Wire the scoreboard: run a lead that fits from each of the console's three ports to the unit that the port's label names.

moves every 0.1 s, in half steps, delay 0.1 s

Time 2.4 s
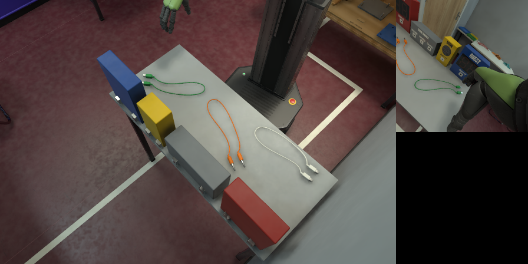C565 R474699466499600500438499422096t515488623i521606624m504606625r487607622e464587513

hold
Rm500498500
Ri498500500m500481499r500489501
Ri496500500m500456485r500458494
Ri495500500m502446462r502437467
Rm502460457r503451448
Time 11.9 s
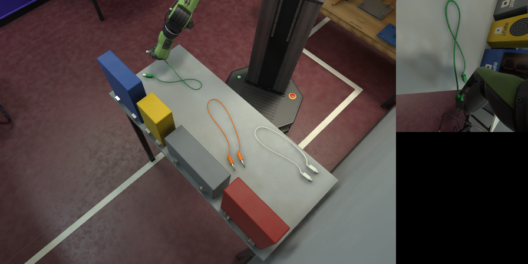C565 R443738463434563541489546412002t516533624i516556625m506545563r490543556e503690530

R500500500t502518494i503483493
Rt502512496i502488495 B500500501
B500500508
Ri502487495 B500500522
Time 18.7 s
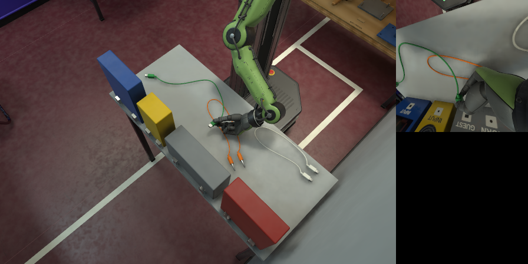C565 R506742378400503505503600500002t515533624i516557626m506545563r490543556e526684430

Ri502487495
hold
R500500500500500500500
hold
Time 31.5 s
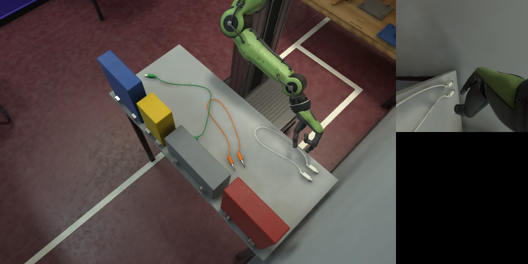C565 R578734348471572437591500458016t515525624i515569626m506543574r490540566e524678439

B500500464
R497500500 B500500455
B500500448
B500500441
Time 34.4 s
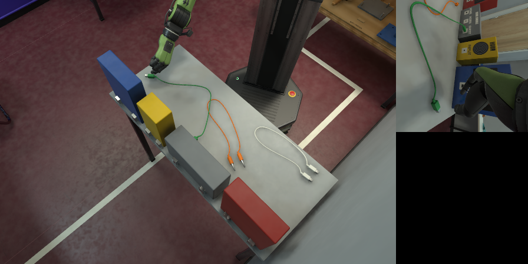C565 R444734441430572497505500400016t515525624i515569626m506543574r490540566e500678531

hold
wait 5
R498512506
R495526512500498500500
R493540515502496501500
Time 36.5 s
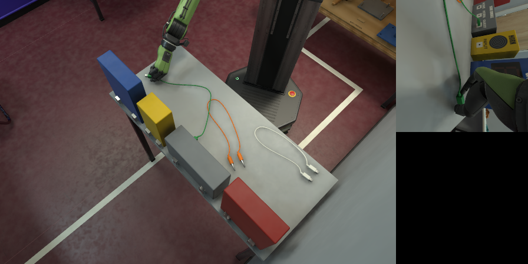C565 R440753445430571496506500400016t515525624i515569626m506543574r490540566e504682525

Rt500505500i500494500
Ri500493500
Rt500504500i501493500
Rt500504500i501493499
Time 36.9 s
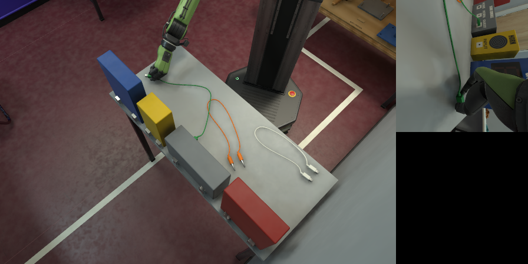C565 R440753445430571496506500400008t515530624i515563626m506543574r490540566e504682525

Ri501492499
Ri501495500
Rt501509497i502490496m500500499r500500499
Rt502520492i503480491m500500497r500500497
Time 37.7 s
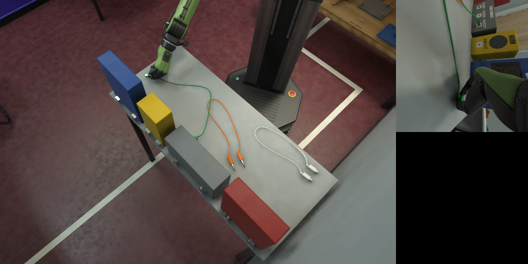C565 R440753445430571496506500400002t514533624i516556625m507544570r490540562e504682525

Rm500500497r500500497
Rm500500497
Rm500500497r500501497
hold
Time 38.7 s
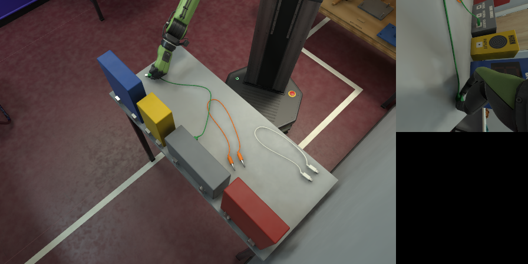C565 R440753445430571496506500400003t515533624i517557625m507545563r490542556e504682525

R502504501t504524490i504477489
R503500503t505528488i504473486
R504490501t506529487i504472485
R505472497t505522492i504479491
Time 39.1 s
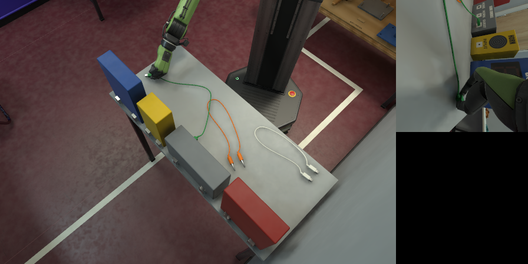C565 R440753445430571496506500400002t514534624i516556625m507545563r490544556e504682525

R508460499t504514496i502487496m500501499
R519456518512496502500t503513496
R537456552532490509500
R546462573546488510500m500500501
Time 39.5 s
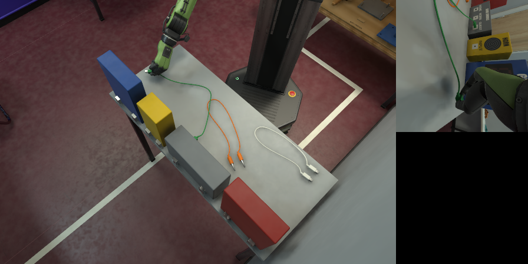C565 R442746446430571497507503400003t516533624i516557626m507546562r490544556e502679531

R543472573552492510500t502516495i503483493
R535478561549496507500t503519493i504480491
R530480549540498505500t503522492i504477490
R520484532527500502500t503526490i503475488
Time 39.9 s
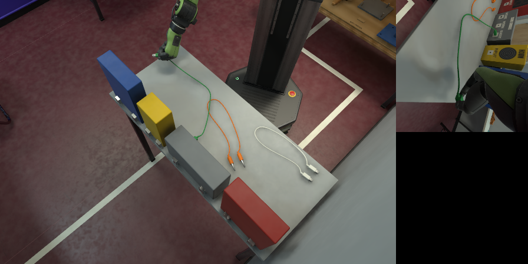C565 R450738462424563516512538408003t516533624i518556626m507546563r490544556e502674541

R510492516t504528488i501473486
Rt505526489i502474487
Rt506518493i502482492m500500499
Rt505513496i501487495
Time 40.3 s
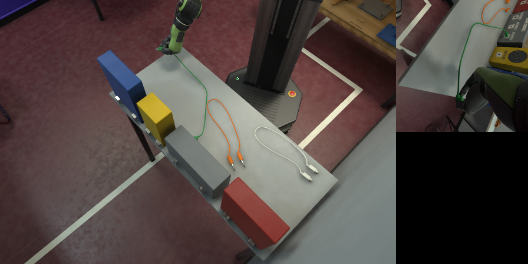C565 R453736466424560523512548413002t514534624i517556626m507546563r490544556e502674542

hold
hold
Ri501487495m500500501
B500500505
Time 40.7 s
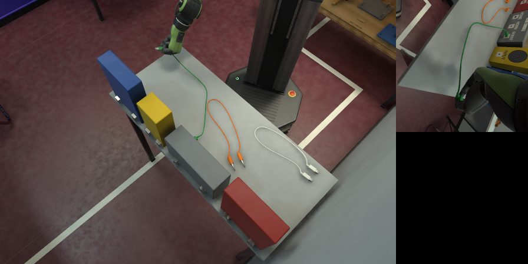C565 R453736466424560523512548413003t517533624i516556625m507546562r490544556e502674542

B500500515
B500500528
R500500497502500501500 B500500541
B500500552
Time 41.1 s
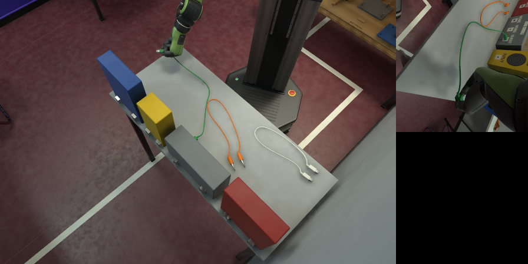C565 R455736461423560520515548414003t517533624i516556625m507546563r490544556e501674539

R503500497t500514495 B500500562
R501500498500500500500 B500500569
R501498498 B500500574
B500500577
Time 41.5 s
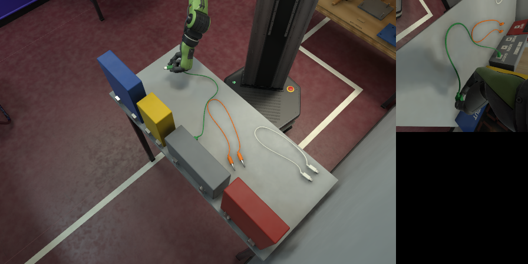C565 R464736438420560506530549418003t517533624i516557625m507546563r490544556e497674522

B500500578
B500500576
B500500572
R502500501 B500500567
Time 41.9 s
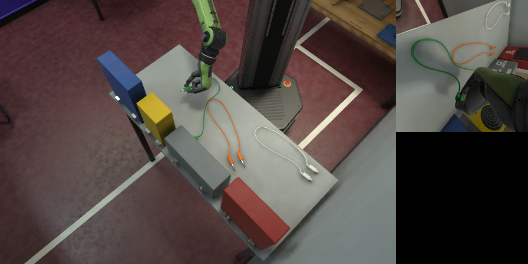C565 R483736411421560488548549427003t516533624i516557625m507546563r490544556e495674501

B500500559
B500500549
R499500502 B500500538
B500500525
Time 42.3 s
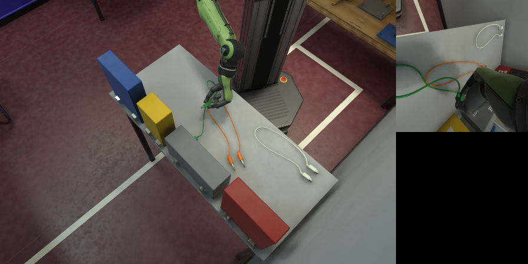C565 R501736394424560474560549437003t516533624i516557625m507546563r490544556e497674484

B500500513
R497500503
hold
hold
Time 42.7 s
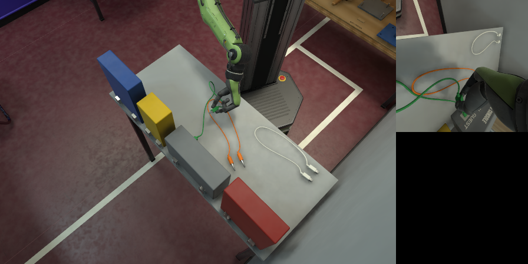C565 R507736390426560471563549440003t516533624i516557625m507546563r490544556e498674480

hold
hold
R479504516508502506500
R455510535516504516500
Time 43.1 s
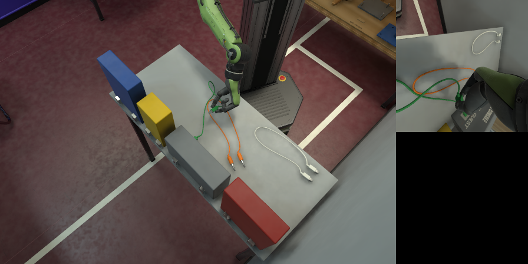C565 R506736391425560471563549440003t516533624i516557625m507546563r490544556e498674480

R432512547522504524500
R418512554526504528500
R409508554528504532500
R406504552531502534500
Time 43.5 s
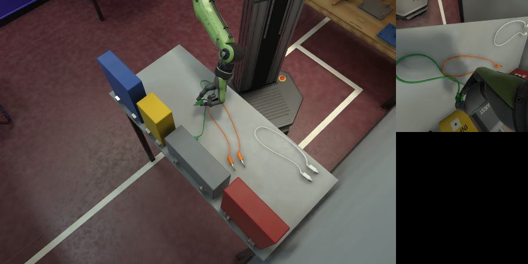C565 R490738402415549483550569448003t516533624i516557625m507546563r490544556e493670481

R406500546534500534500t500515495i503485494
R404498542534500534500t500518494i503482493
R401498542535502533500t501521492i504479491
R400500541537502531500t502524491i504477489
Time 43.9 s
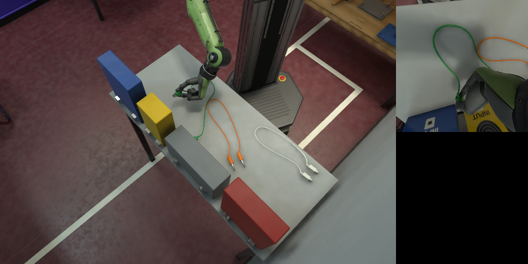C565 R469738412405529492530590468003t515533624i516557625m507546563r490544556e490666480

R403510546541504526500t503527489i505474487
R412518554540508521500t504529487i505471485
R437524549532510512500
R466524537522508505500t506529487
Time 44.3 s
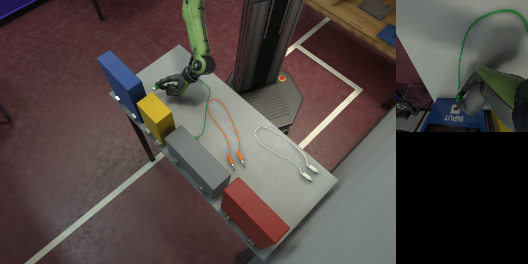C565 R449740422401513503512599494002t513534623i517556625m507546563r490544556e490666477

R486518522513506500500
Rt506525489i504474487
R502504501t505518494i502482492m500500499
R501500498500500500500t505512496i501487495
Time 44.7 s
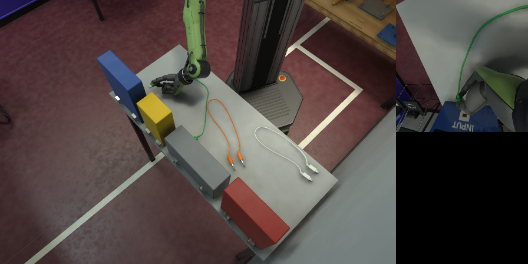C565 R446743426401511507511599502002t514534623i517556625m507546563r490544556e493669475

Rt504513496
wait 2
R500500500
R498500499
R489504491
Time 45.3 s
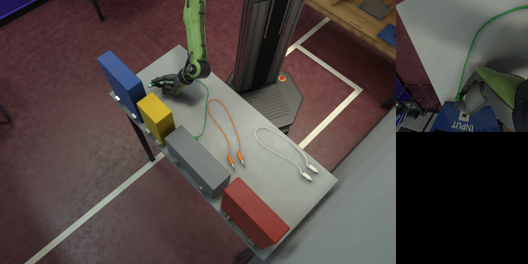C565 R446743426401511507511599502003t516533624i516556625m507546562r490544556e493669475

R477508483500498500500
R468510476500496500500
R462508473498496499500
R468506479t502516495i503486495m500499501
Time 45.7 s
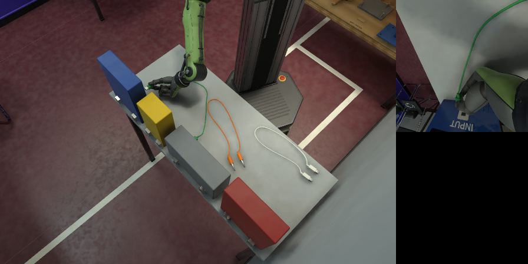C565 R442744423401511506511599502003t516533624i516556625m507546562r490544556e494670472

R480504486t502519494i503483493
R491502492t502517495i503484494
Rt502513496i502487495
hold
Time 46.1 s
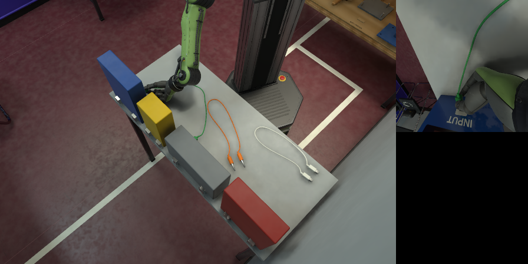C565 R437745419401511505511599502002t516533624i516557625m507545563r490544556e495670467

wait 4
R500498500
hold
hold
hold
R500498500502498501500
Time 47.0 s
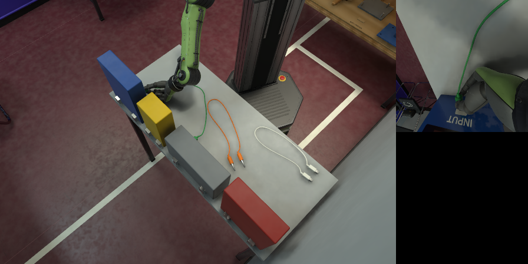C565 R437745419401511505511599501002t516533624i517557626m507545563r490544556e494670468

R500498500504498501500
R498498499
R497498497
R495498496
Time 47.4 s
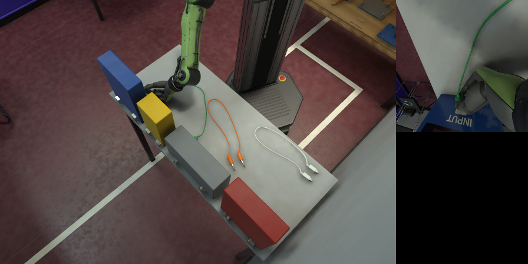C565 R436745419401511504511599504002t516533624i517557626m507545563r490544556e495670467

R495500496
R495500496
R497500497
R495500496
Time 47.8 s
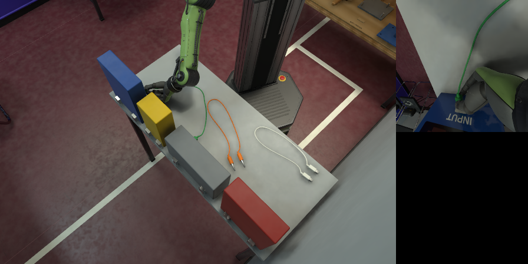C565 R435745418401511504511599503003t516533624i517557626m507545563r490544556e495670466

R495500496
R497498495
R495498493
hold
